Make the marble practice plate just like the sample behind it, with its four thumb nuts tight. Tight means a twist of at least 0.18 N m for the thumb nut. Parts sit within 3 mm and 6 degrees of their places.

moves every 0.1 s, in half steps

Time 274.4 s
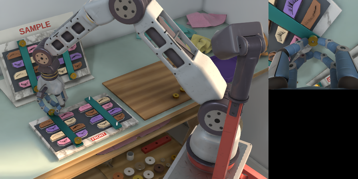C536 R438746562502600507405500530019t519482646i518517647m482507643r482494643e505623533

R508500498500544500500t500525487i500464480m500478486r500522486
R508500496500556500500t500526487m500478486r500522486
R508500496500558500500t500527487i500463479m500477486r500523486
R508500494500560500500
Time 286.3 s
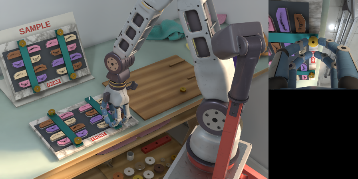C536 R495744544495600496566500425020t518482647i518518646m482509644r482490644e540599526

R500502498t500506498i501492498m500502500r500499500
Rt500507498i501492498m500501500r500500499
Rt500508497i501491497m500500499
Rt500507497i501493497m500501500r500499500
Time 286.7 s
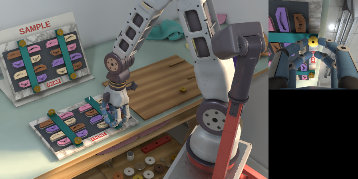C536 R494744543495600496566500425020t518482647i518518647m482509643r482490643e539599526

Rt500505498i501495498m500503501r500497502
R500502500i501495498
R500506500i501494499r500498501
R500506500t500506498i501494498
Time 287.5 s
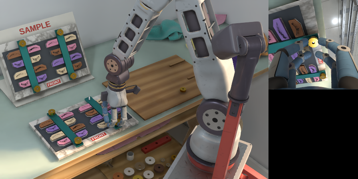C536 R494745545494600498535500406020t518482646i518518646m482512644r482488644e538600526

R499502514500606502500t500509497i501489496m500495498r500505498
R503504516500610502500i501487496m500495498r500505498
R505504516500612500500t500510496i501485495m500494498r500506498
R505504514500612500500i501485495m500496499
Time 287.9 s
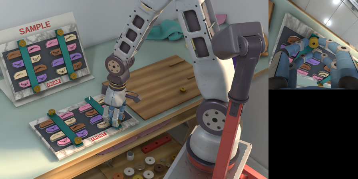C536 R494746548494600503461500408018t518484645i518518646m482507642r482493643e538600526

R505502514500612500500t500509497i501485495r500503499
R507502514502612502500i501485495m500498499
R509502514502612502500i501485495
R510502512502612502500i501485495
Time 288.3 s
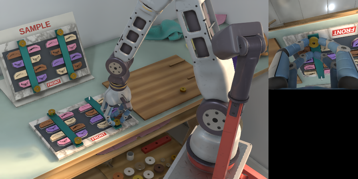C536 R496746550497600507408500462019t518484646i518519646m482507643r482493643e538600526

R512502510500616500500i502485495
R514500507500620500500i502485495
R516502503502626500500i502485495
R516502499502628500500i502485495
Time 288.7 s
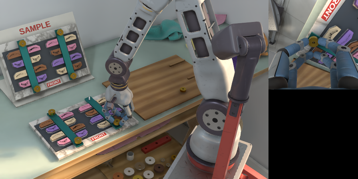C536 R499746550503600506410500543019t519483646i518519646m482507643r482493643e538600526

R514502495500628500500i502485495
R514502493500628500500i502486495
R514502489500628500500i502486495
R511502486500628498500i502487496
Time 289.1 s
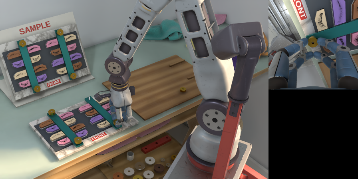C536 R501746547506600502476500597019t519482646i518517646m482507643r482493643e538600526

R509502484500628498500i502488496
R505502484500628498500i502488496
R501502484500630500500i502488496
R497504484500630500500i502488496
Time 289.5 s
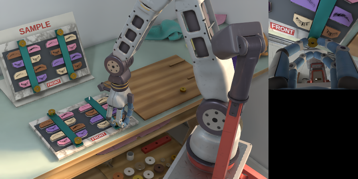C536 R501746544505600496560500580019t519482647i518517646m482507643r482493643e538600527

R493504486500628498500i502489496
R492506488498628498500i502489496
R488504490498628500500i502489496
R488504494500624500500t500508497i502492497r500501499
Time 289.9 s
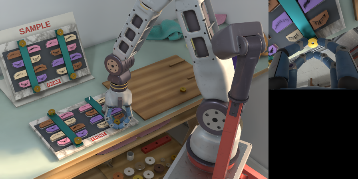C536 R498746542499600494600501504019t518482646i518517646m482507643r482493643e538600527

R488504496500606498500t500502500i500498500m500499500r500501500
R492504496498572498500t500499500i500500501m500501500r500499500
R500502496498514500500t500499500i500501500
R506502496500458500500t500499500m500501500r500499500
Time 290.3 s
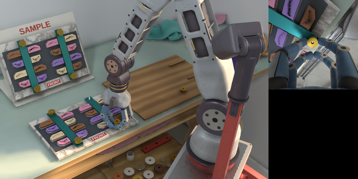C536 R496746542498600494596500471023t519479647i518519647m482508643r482492643e538600527

R512500498500414500500i500501499m500502500r500499500
R516500501500392500500t500497499i500503499m500504500r500496500
R516500505500382500500i500504500m500504500r500496500
R514500507500380500500i500502501m500504501r500496501
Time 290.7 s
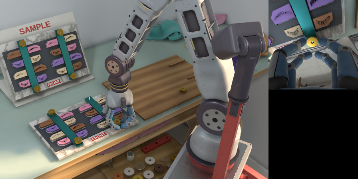C536 R500746542503600494590500544029t519476646i518521646m482511643r482489643e538600527

R512500512500380498500t500500501i500501500m500508502r500492502
R513498514500382498500i500501501m500509503r500491503
R509500516500382500500t500501500i500501500m500508502r500492502
R505498516500380500500m500505502r500495502
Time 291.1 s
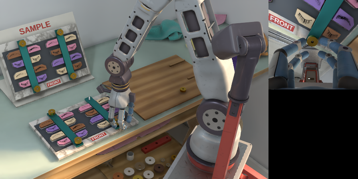C536 R502746545506600498528500596029t519477647i518523646m482520645r482480646e538600527

R499500518500380500500m500503501r500497501
R495500518500380500500
R495502516500382500500
R493500514500382500500r500499500
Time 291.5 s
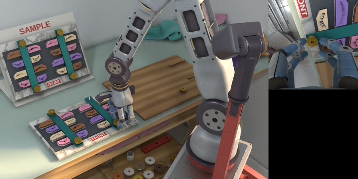C536 R501746549506600504448500585029t519477646i518523646m482522646r482478646e538600527

R490500510500380498500
R488498510500380500500
R486500507500380500500
R484500503500382500500
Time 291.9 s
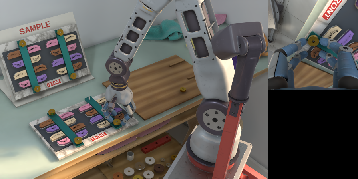C536 R498746551501600507402500518029t519477646i518523646m482522646r482477646e538600527

R482502499502384500500
R484500499500386500500
R486500495500388500500
R488500492500390500500
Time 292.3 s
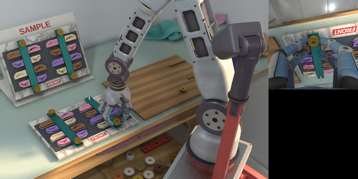C536 R495746550496600506418500443029t519477646i518523646m482522646r482477646e538600527

R490500488500390500500
R492500488500392500500
R493498486500392500500
R495498484500390500500
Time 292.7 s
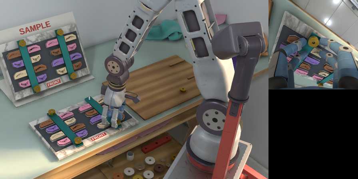C536 R493746547493600502479500402029t519477646i518523646m482522646r482477646e538600527

R499498484500390500500
R501500484500388500500
R503500486500394500500t500502500i500498500m500498500r500503500
R506502488500412500500t500504500i500496500m500496500r500505500
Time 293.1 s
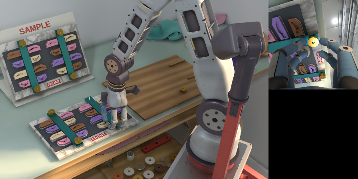C536 R494746544494600497551500414028t519478646i518522646m482521646r482479646e538600526

R506500492500438500500t500504500i500496500
R502500496500468500500t500504500i500496500m500496500r500505500
R500500500t500499500i500496500m500496500r500504500
Rt500502499i500497499m500498499r500502499
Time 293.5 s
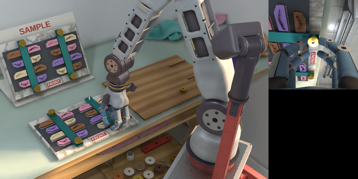C536 R494746543494600496568500426022t519481647i518519647m482517646r482484646e538600526

Rt500506498i500492497m500493497r500507497
R500500500500504500500t500510497i500487495m500489496r500511495
R498500502500524500500t500510497i500486495m500489496r500511496
R494500506500550500500t500510496i500485494m500492497r500508497
